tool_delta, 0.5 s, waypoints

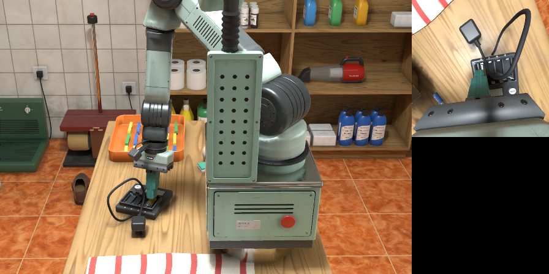R -140 852 1296, -7 98 -20, -94 0 34, 0. Camera 914, 0 46 89, 100 -1 0

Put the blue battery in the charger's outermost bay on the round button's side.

R423370470517544461528
